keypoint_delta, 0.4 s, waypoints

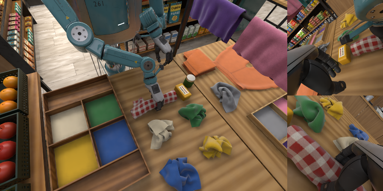R 90 606 335, 1 100 0, 42 0 -91, 44, tips 15 14 125, 20 73 127, 4 74 127. L 123 496 536, 7 100 -5, -79 9 60, 22, tips 15 -28 124, 21 -65 125, 4 -65 126. Base. Camera 1379, 3 85 53, 100 -4 0

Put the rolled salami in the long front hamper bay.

R500499500482500539518500461t500481499i501524498m500524498 L500500500496500502503499497i500500500m500500501 B500500500
